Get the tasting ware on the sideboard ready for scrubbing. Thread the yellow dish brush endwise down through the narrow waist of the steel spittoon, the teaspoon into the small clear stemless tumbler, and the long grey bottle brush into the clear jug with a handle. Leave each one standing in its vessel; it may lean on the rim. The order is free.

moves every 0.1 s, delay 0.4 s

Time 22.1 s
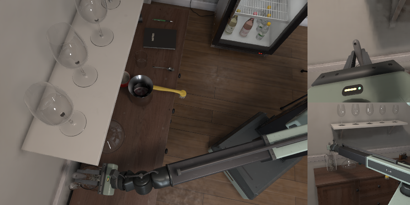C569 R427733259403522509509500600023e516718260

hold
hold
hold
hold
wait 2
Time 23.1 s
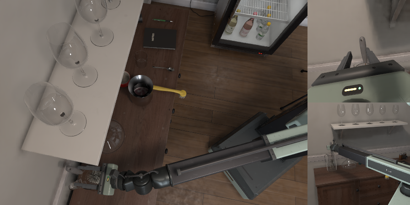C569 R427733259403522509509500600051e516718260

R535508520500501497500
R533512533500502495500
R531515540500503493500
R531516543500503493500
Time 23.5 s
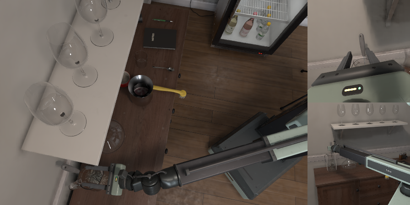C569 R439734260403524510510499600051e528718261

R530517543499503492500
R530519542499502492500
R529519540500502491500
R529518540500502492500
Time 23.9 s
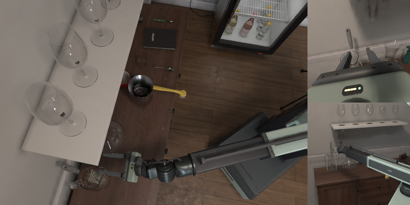C569 R451739274406531512513499599055e537718270

R529518541500502491500
R530518541500502491500
R530519542499502491500
R530519543499502490500
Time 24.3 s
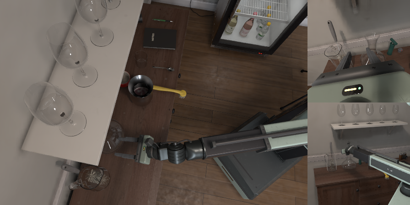C569 R465746293410542515515498599055e548718285

R530520544499501490500
R527518540499501490500
R517512524
hold
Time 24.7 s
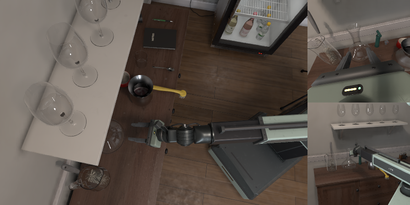C569 R479755313418555517518496598055e559718303

R500502501
hold
R500500500
hold
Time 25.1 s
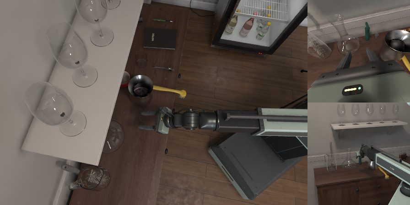C569 R487759324423562516518496598055e564718313

hold
hold
R512508516499501495500
R524517533498501490500
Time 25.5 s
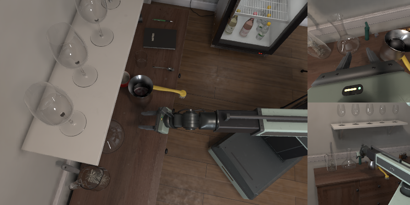C569 R487760324423562517518496598055e564719313

R528520541497500488500
R527520541497500488500
R526519543498500488500
R524518545498500487500
R521517546497500487500
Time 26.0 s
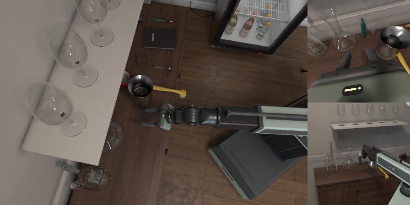C569 R494764334429569516518496598055e567718323

R519517547497500487500
R515516550497499488500
R510514551497499488500
R504512547497500489500
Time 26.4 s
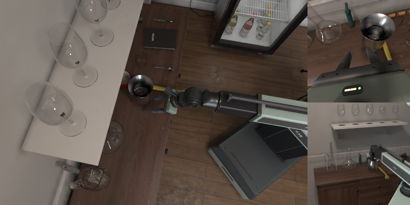C569 R505772353442581513517497598055e567718342

R499510539497500490500
R497507530498500492500
R497504522499500495500
R499502511
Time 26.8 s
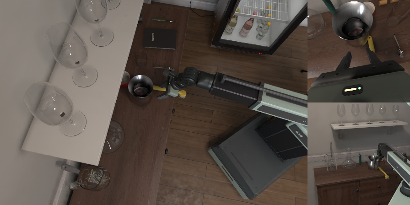C569 R510778375457590508515499599055e561718363

hold
R500500500500500500500
hold
hold
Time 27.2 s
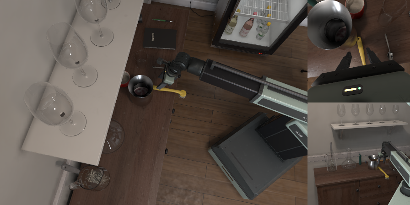C569 R509781386466594505515500599055e555718373

R500504499e500504499
R500511500e500511499
R500520500e498518500
R500526500e497521500
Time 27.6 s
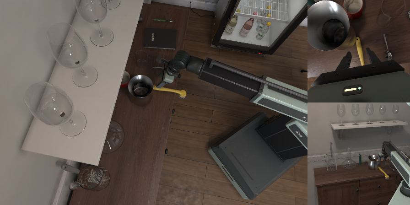C569 R509781387467594504515501599055e555718374

R500528500e496522500
R500528500e497522501
R500527500e498522500
R500527500e499522500
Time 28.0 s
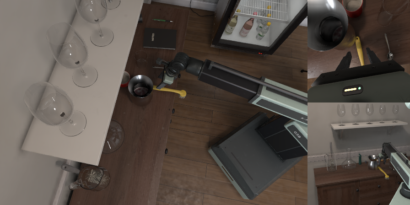C569 R509786387467594505515500599055e555723374

R500524500e501522500
R500518500e504519499
hold
hold
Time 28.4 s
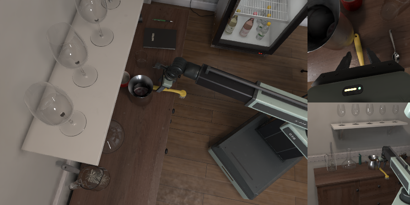C569 R509798387468595504515500599055e554735374

hold
hold
R500500500500500500460
R500500500500500500460
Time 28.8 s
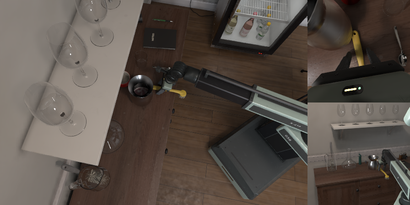C569 R509804387467594505515500599055e555741374

R500500500500500500460
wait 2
R500500500500500500468
hold
R502500501
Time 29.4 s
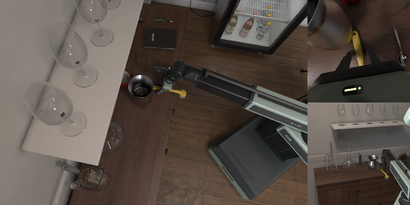C569 R509803387467594505515500599055e555740374

R506500502
R510500503
R512500504
R511500504
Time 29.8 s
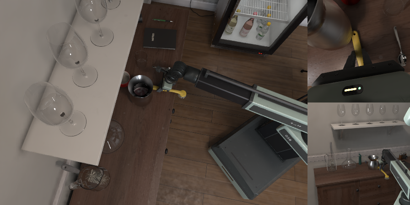C569 R509803387467594505515500599024e555740374

R509500504
R506500502
R503500501
hold
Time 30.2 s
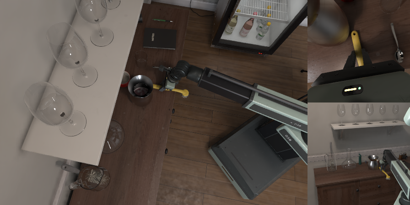C569 R514803388466594505515501599024e558740375

hold
hold
R500498500
R500493500e499493500
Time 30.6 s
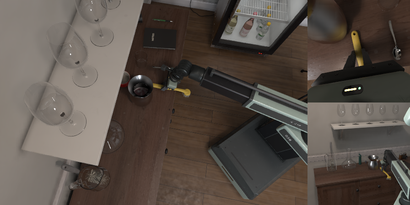C569 R516803389466594505515500599024e561740375

R500485500e499485500
R500478500e501480500
R500473500e503478499
R500471500e505478499
R500471500e503478499
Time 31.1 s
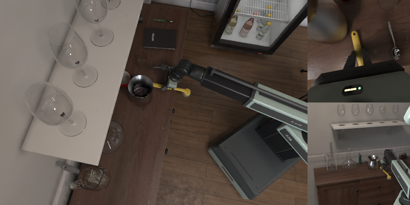C569 R516800389466594505515500599024e561737375

R500474500e500478500
R500473500e500478500
R500474500e500478500
R500473500e501478500
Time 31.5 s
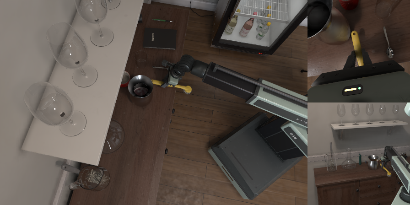C569 R516790389465593505515500599024e562727375

R500474500e500478500
R500477500e498478500
R500484500e496483500
hold
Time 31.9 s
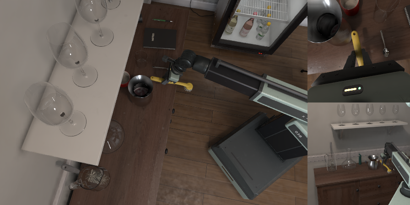C569 R516781389465594505515501599024e562720375

hold
hold
R499497503499499503500
R497494507499499507500
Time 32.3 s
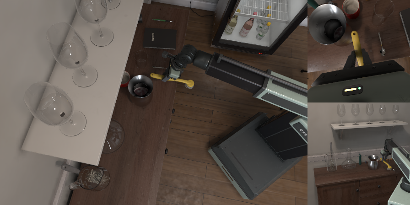C569 R516773389467594505515500599024e561710375

R495489509498498512500
R493485509498497515500
R492481507498496516500
R490478504498496517500
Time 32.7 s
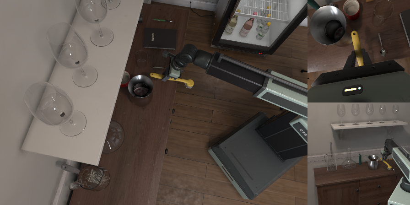C569 R515772391462592503514502599024e563710377

R489475502498496517500
R489473500498496517500
R489471498498496517500
R490469496498496517500
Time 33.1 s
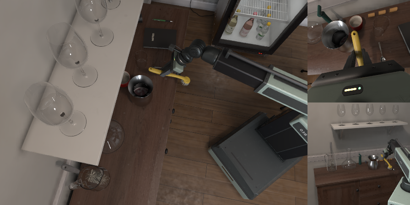C569 R511764394441581498507508599024e572710383

R490467495498496517500
R489466495498496518500
R489464495499496518500
R488463494499496517500
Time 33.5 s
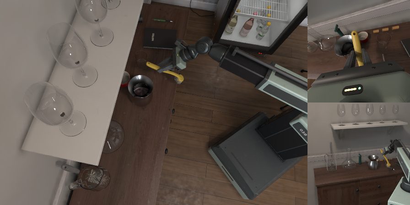C569 R507754393425566493500511599024e578710385

R486462492499496517500
R482461491499496518500
R477462486500495517500
R471465480501495516500
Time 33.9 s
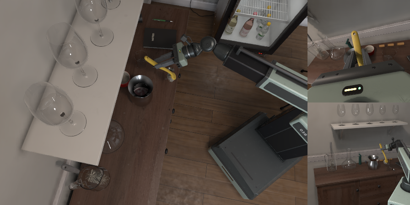C569 R502738391410541486490512599024e583710387

R465476475503496511500
R463487473504496506500
R467496474503497502500
R473500477503497500500
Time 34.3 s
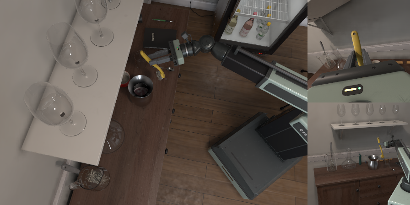C569 R492723385404519480481508598024e578710385

R480502482503498499500
R486503488502499499500
R493502493501499499500
hold
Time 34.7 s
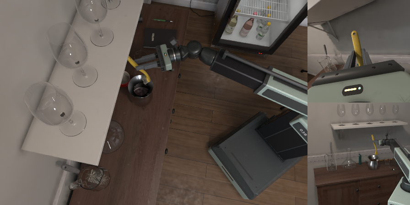C569 R479720375404515477477502597024e567710380

hold
hold
hold
hold
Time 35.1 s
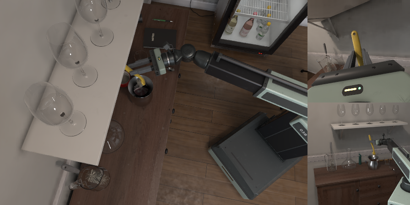C569 R474721371404516475475500597024e560710377

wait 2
R500501500
R501505500e501506500
R501512500e501513500
R500518500e500519500
R499523500e499521500
R500528500e499522500
R500527500e500522500
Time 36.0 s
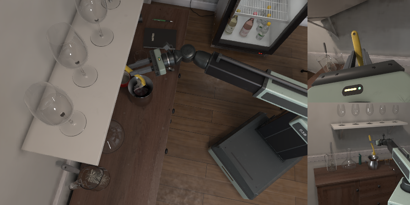C569 R474723371405516475475500597024e560711377

R500525500e500522500
R500524500e500522500
R500524500e500522500
R500524500e500522500
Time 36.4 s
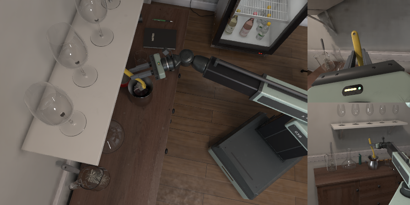C569 R474734371405517475475500597024e560722377

R500524500e500522500
R500524500e500522500
R500523500e500522500
R501523500e501522500
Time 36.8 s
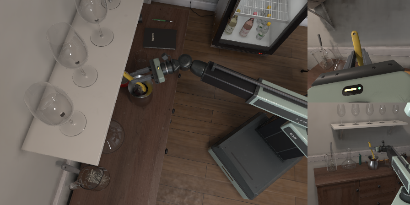C569 R474744371405518475475500597024e560732377

R501524500e501522500
R500522500e500522500
R500518500e500522500
R500511500e500514500
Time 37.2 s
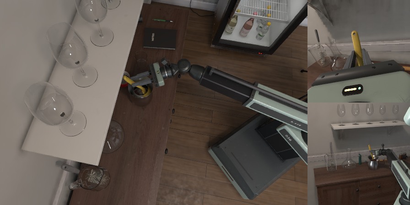C569 R474754371405517475475500597024e560742377

Re500505500
hold
hold
hold
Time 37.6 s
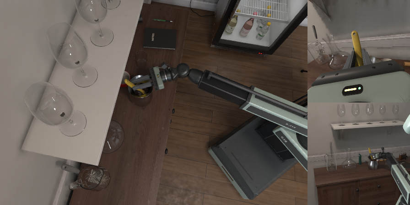C569 R474762371405516475475500597024e560750377

R500500500500500500527
hold
hold
hold
hold
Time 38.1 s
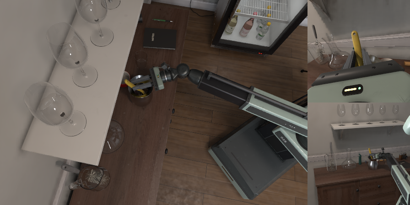C569 R474762371405516475475500597024e560751377

hold
R501500500
R507500502
R513500504
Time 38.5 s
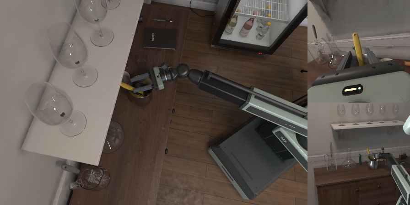C569 R474762371405516475475500597051e560751377

R519500505
R521500505
R519500504
R515500503
R508500502
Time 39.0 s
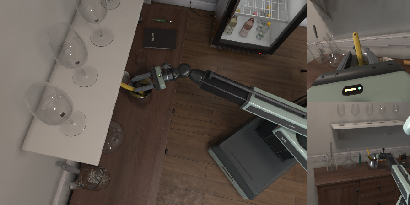C569 R478762372405516475475500597051e565751378

hold
hold
hold
hold
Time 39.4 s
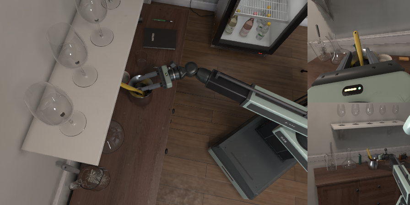C569 R486762374404516475475500597051e572751379

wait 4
R500496499e500496499
R500488499e500488499
R500480500e500481500
R500474500e500478500
R500472500e501478500
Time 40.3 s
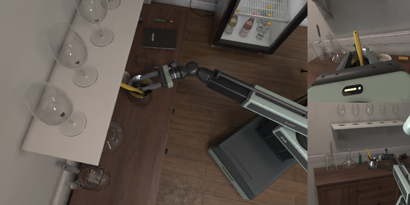C569 R485762374405516475475500597051e572750379

R500472500e501478500
R500474500e500478500
R500476500e500478500
R500477500e500478500
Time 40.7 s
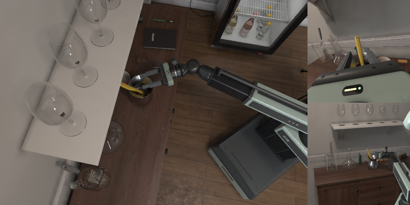C569 R485754374404516475475500597051e572744379

R500478500e500478500
R500483500e499480500
R500491500e500489500
hold
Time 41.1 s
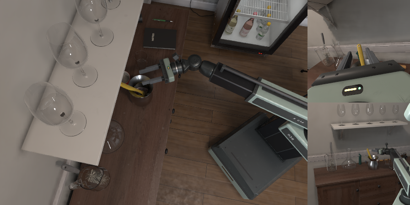C569 R485742374404515475475500597051e572731379

hold
hold
R500500500
R500501500500500500485
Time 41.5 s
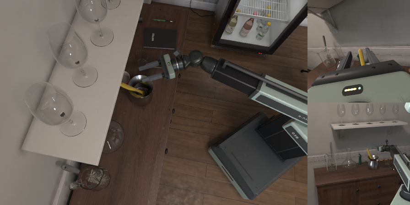C569 R486736374405516475475500597051e572726379

R500505505500502498500
R500512512501505495500
R502521521501508491500
R504529528501511487500
R507532533501512486500
